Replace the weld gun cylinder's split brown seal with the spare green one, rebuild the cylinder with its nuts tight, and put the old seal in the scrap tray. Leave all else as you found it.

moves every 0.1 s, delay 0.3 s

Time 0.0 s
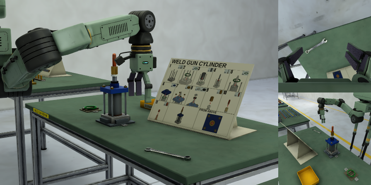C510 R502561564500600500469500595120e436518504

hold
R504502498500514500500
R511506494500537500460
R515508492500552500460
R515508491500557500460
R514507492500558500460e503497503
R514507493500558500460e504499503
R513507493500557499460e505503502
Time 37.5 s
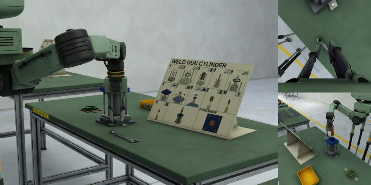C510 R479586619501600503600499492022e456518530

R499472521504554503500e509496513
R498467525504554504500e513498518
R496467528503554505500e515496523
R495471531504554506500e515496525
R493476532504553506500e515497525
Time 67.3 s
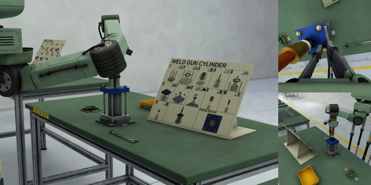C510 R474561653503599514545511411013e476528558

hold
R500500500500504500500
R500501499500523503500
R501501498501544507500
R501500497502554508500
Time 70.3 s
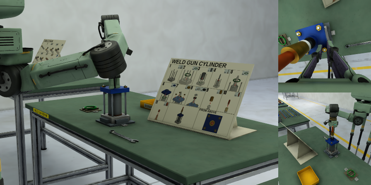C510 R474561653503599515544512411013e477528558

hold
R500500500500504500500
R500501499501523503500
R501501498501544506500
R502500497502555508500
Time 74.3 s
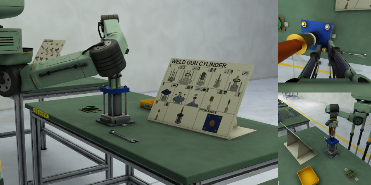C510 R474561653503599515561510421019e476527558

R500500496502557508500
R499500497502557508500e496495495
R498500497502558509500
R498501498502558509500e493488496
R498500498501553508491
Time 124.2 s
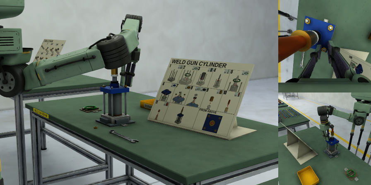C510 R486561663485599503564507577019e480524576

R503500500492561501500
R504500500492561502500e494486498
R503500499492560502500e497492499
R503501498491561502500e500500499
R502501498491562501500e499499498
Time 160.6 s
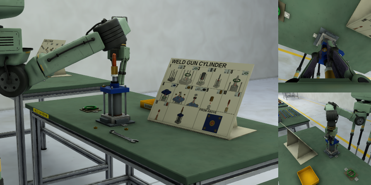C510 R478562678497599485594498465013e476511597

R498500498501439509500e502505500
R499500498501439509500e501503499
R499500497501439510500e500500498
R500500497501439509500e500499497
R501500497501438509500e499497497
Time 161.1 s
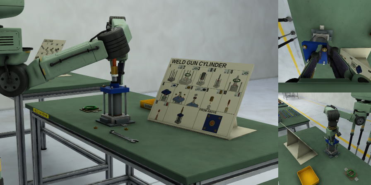C510 R476562677498599486573511568013e479518597

R501500497501440509500e500499497
R502500497501441509500e500499497
R502500498501444508500
R502500499501463505500
R501500500500486502500
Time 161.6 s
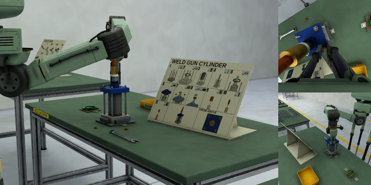C510 R476561676497599486469513594013e479518596

hold
hold
R501500500500500500510
R501500500500500500506
hold
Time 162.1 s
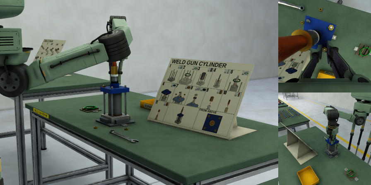C510 R476561675497599485424507564013e479520596

hold
R499500500500504499500e498495499
R499500501499525496500e496488498
R498500502499547493500
R498500503499558491500
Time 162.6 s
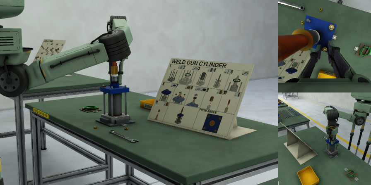C510 R476561675497599485424507564019e479520596

R499501503499560491500
R500500503499561491500
R500500503499562491500e495490501
R501500503499561491500
R502501502499561492500e500501502
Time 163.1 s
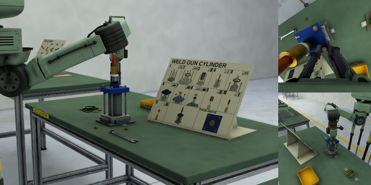C510 R476561676498599485492515599019e476512595

R503500502499561491500
R503501501499562491500e501502501
R503500501498561491500e501501501
R503500500499560491500e502504501
R503500499498562491500e499499499
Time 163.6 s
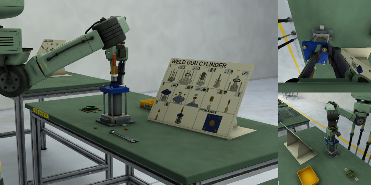C510 R476562677497599485587510549019e475508596

R503500499499557492491e501503499
R502500499499537494500
R501500500500513498500
R500500500500502500500
hold
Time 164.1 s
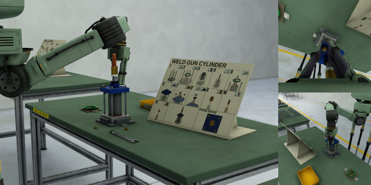C510 R478562677497599486583494445019e475509596

hold
R500500500500496500497
R499500501501475503497
R498500501501453507497
R497500501501441509497
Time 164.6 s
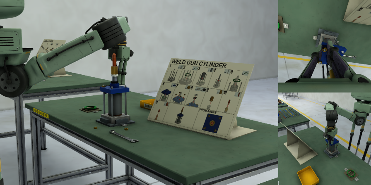C510 R478562677497599486576493436013e475509596

R497500500501439509497
R497500499502438509506
R498499498502438509500e503506499
R498500498501439509500e501501499
R499500497501439509500e499496498
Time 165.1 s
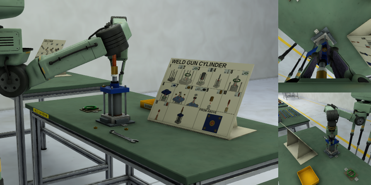C510 R477562678498599485600504508013e478516598

R499499497501438509500
R500499497501440509500e500499498
R501500497501440509500e500500498
R501500497501438509500e498495497
R502500497501439509500e500500498
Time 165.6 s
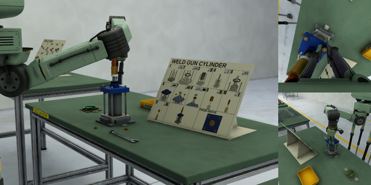C510 R476561677498599486534514593013e479518597

R502500497501443508510e499496497
R502500499501465505506e498493498
R501500500500486502500
R500500500
R499500500500504499500
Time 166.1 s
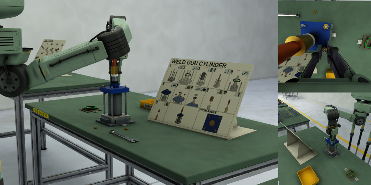C510 R476561675497599486432509573014e479517595

R499500501499525496500
R498500502499547493500
R498500503499559491500
R499501502499560491500
R500500503499561492500e496492502
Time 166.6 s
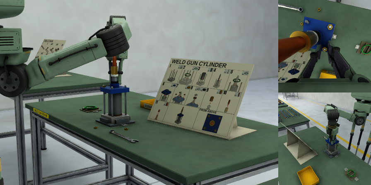C510 R476561675498599485433509574019e478515595

R501500503499562492500e498496503
R501501503499561491500e500500503
R502500503498560491500e501503503
R502500502498560491500e500501502
R503501501499561491500e500500501
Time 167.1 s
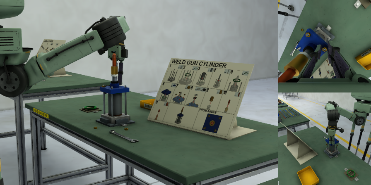C510 R476561677497599486537515592019e475508595

R503500501499561491500e499498500
R503500500499562491500e501503500
R503500499498561491500e499499500
R503500499499557492500e501502499
R502499500499536494500e503505500
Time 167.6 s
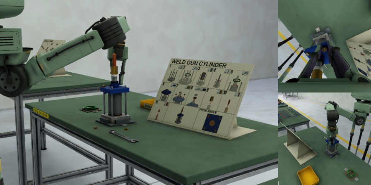C510 R477562678497599486600504507019e475509597

hold
R500501500500502500500
hold
hold
R500500500500499500491
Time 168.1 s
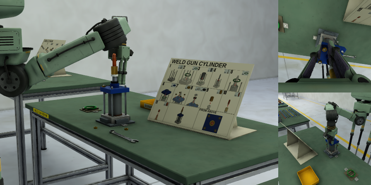C510 R478561677498599485576492436019e476510597

hold
hold
hold
R500499500500496500500
R499499501501476503496
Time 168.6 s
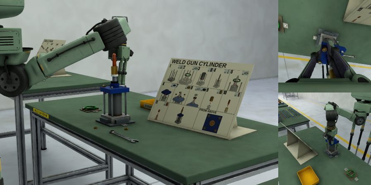C510 R478562677497599486576493436014e476510596

R498499501501453507500
R497499501501442509500
R497500500501440509500
R497500499502440509500e504511501
R498500498502439509500e501503499
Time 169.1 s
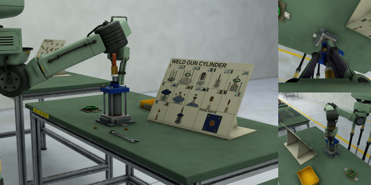C510 R478562678498599486594497466013e477513597

R498500498501440509500e500500498
R499500497501439509500e499497499
R499499497501438509500
R500499497501438509500e500499498
R501500497501439509500e500499498
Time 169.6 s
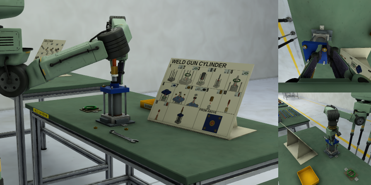C510 R476561677498599486573511568013e479518597

R501500497501440509500e499496497
R502500497501439509500e500500498
R502500498501444508510e499496498
R502500499500464505506
R501500499500486502500
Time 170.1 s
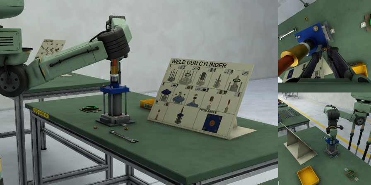C510 R476561676497599486469513594013e479518596

hold
R500500500500504499500
R499500502499525496500
R498500503499547493500e493482500
R498500503499559491500
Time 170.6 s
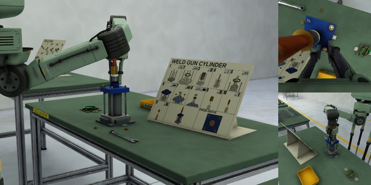C510 R476561675497599486423507564019e479517595

R499500502499561491500
R500501503499560492500e496492502
R501500503499562491500e497494502
R501501503499562491500e500501503
R502500502499561491500e500501502
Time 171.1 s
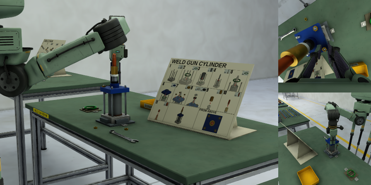C510 R476561676498599485492514599019e475509595

R503500502499560491500e501502502
R503500501498561491500e499499502
R502500501498561491500e500500501
R503500500499561491500e501503500
R503500500499562491500e500500499
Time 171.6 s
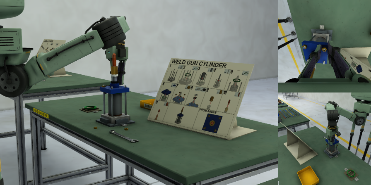C510 R477561677498599486587509549019e475509596

R503501499499558492491e499498498
R502500499499537495500
R501500499e501501499
R500500500500502499500e501502500
R500500500500496500500
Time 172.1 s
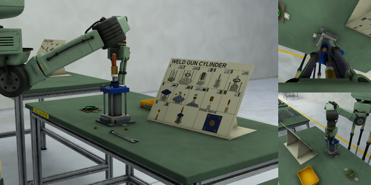C510 R478561678497599486584494445018e475508596

R499500501501475503497
R498500501501453507497
R497500501501442509497
R497500500501439509497
R497500499502439509506
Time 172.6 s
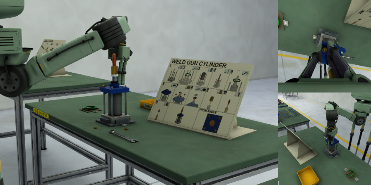C510 R478561678498599486585494448013e475510596

R497500499502439509500e502505499
R498500498501440509500
R499499497501438509500e499497498
R499499497501438510500e500500498
R500499497501439509500e500498498
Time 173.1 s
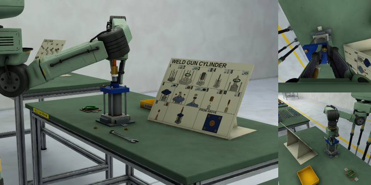C510 R476561677498599486586509550013e478517597

R501500497501440509500e500499498
R501500497501440509500e499497497
R502500497501439509500e500500498
R502500497501443508500e501502498
R502500499501465505500e500500499
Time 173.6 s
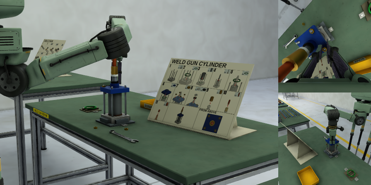C510 R476561676497599486491514599013e479517596

R501500499500485502500
hold
hold
R501500500500501499510
R501500500500501499506
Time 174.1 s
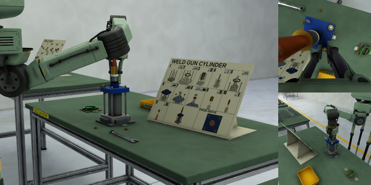C510 R476561675497599486424507564013e479517595

hold
hold
R499500500500504500500
R498500501499524497500
R498500502499547493500
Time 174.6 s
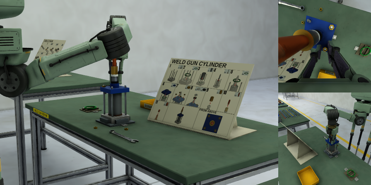C510 R477561675498599486424508564019e479517595

R498501503499558491500
R499500503499561491500e491478500
R500500503499562491500e493484501
R501500503499561491500e496493502
R501501503499560492500e501503503
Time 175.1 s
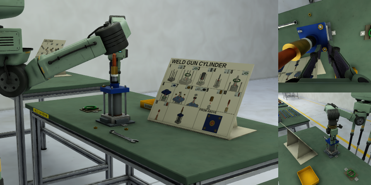C510 R476561676498599486470513594019e477513595

R502501503499562491500e500500503
R502500502499562491500e500500502
R503500501499560491500e499499501
R503500501499561491500e501503501
R503500500498561491500
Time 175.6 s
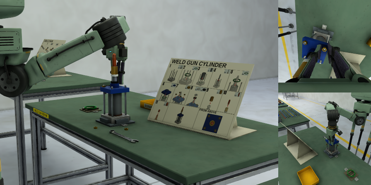C510 R476561677498599486574512566019e475509596

R503500499498560492500e501501500
R503500499499557492491
R502501499499537494500
R501500499500514497500
R500499500
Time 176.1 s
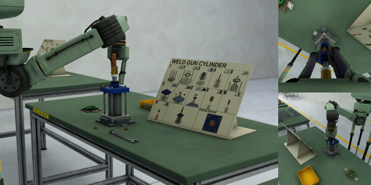C510 R478561678497599485593497464019e475508597

R500499500500496501500
R499499501500475504497
R498499501501453507497
R497499501502442508497
R497499500501440509497
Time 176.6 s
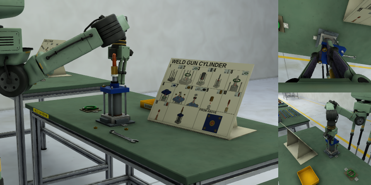C510 R478561677497599486577493437013e474507596

R497500499501439509497
R498500499501440509506
R498500498502439509500e502506499
R499500498501440509500e500500498
R499500497501438509500e499497497
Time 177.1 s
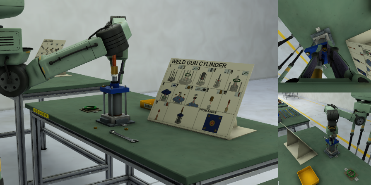C510 R477561678498599485595507530013e478516597

R500500497501439509500e500499498
R501500497501440509500e500498497
R501500497501439509500
R502499497501440509500e500499498
R502499497501442509500e499498498
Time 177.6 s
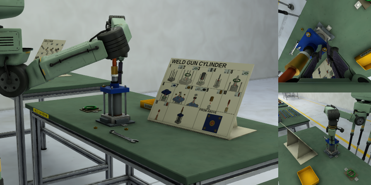C510 R476561676498599486514514598013e478517596

R502498498501464505500
R501498500500485502500
hold
R500500500
hold
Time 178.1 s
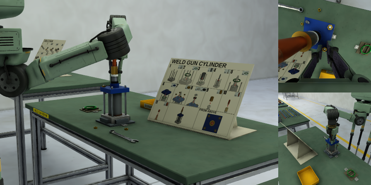C510 R476560675497599486425507566013e479518595

hold
R500494502
R499488504500499500500
R493487508502493500500
R485492511503487500500
R473500510504480500500
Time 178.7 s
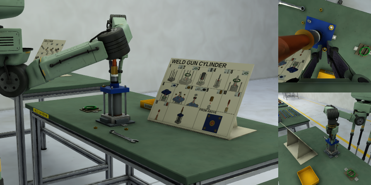C510 R476559675497599485424507564013e479518596

R463509507504477500500
R460522502503483500500
R461534498502491500500
R462543497
R464545497
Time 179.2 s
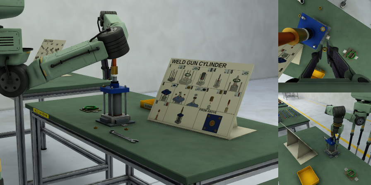C510 R466557680501600490409505542013e478518599

R466546498
R469547499
R472549499
R478547499
R487536499
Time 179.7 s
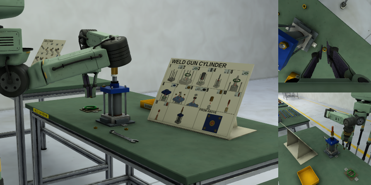C510 R446578679502600492406505535013e481526601

R495523499
R499511499
R500503500
hold
hold
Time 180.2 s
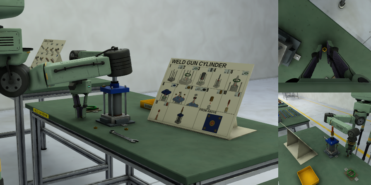C510 R437599678502600492406505535013e482536605

R500500500500500500510
R500500500500500500506
hold
hold
R501493499500501500500
R502480498500504500500
